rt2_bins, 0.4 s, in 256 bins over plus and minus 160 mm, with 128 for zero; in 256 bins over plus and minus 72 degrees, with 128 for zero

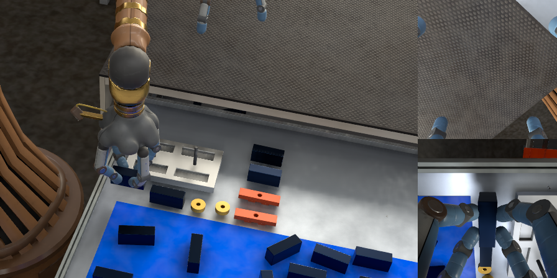R 626 -313 67, 0 0 -100, 60 80 0, 31, tips 0 -26 178, 25 2 177, 2 24 177, -25 -2 177. L 671 94 276, 0 0 -100, 0 -100 0, 195, tips 0 110 179, 110 0 179, 0 -110 179, -110 0 179. Camera 1051 -1281 1147, -19 71 -68, 94 33 8

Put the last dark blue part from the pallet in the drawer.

0 128 126 109 128 128 128 235 128 128 127 128 128 128 127 128 127 129 128 127 128 128 128 128 128 128 0 128 128 128 128 128 128 128 128 128 128 128 128
